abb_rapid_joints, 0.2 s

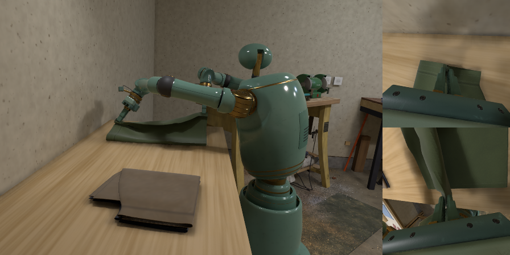R joints 114 12 -79 109 -97 89 41, 382 89 932, -22 39 -90, 45 -77 -45, 7. L joints 122 31 -112 67 -143 105 28, 721 359 880, 27 54 -80, 46 -80 -38, 6. Torso joints 154. Base. Camera -293 1326 1231, 50 -83 -27, -85 -53 6
T_ROB_R: MoveAbsJ [114.3,11.6,-79.4,108.7,-96.9,88.7,41.5], vmax, fine, tool0;
T_ROB_R: g_MoveTo 6.8;
T_ROB_L: MoveAbsJ [121.7,30.6,-112.2,66.8,-142.8,104.6,27.9], vmax, fine, tool0;
T_ROB_L: g_MoveTo 6.5;
Set_torso [154.4];
Set_base [0.0,0.0,0.0];

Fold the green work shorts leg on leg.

T_ROB_R: MoveAbsJ [113.0,13.4,-79.7,109.5,-96.9,88.1,40.4], vmax, fine, tool0;
T_ROB_R: g_MoveTo 7.7;
T_ROB_L: MoveAbsJ [121.2,29.0,-112.8,65.5,-143.2,104.8,27.8], vmax, fine, tool0;
T_ROB_L: g_MoveTo 7.4;
